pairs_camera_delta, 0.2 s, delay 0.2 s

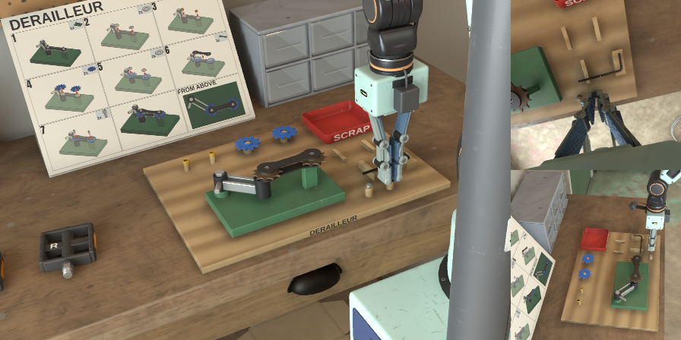R 219 -1 1135, 9 84 53, 91 -29 30, 7. Base. Camera 1555, -9 -84 -53

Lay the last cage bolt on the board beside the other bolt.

position x=+0 y=+0 z=+0 rotation rx=+0.0 ry=+0.4 rz=+0.3 grip=+10 | base forward=+0 left=+0 turn_left=+0.0
